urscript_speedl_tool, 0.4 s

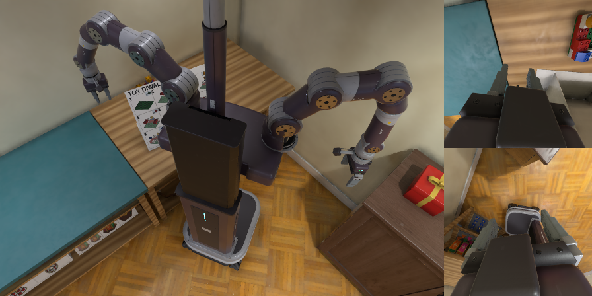R 515 1017 550, 0 100 0, -4 0 -100, 94. L -557 983 932, 0 100 0, 92 0 38, 42. Base. Camera 1148, 0 83 55, 100 0 0

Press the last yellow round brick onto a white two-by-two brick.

halt
